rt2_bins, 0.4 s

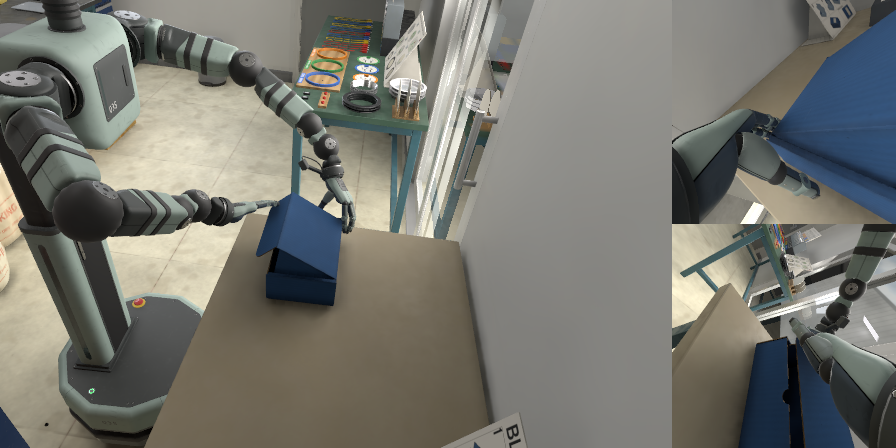R 445 -83 906, 43 6 -90, 41 88 25, 25, tips 47 87 63, 22 121 81, 4 129 85, -14 122 81. L 630 9 888, -24 -37 -90, -84 55 -1, 81, tips 13 10 103, 18 -90 104, 3 -90 106, -10 -90 102. Base. Camera 633 -925 1628, 1 78 -62, 99 6 9

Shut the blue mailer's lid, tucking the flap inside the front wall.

0 133 128 124 126 126 129 178 128 128 128 128 128 128 128 127 128 127 128 129 128 128 128 128 128 128 0 128 128 128 128 128 128 128 128 128 128 128 128 128 128 128
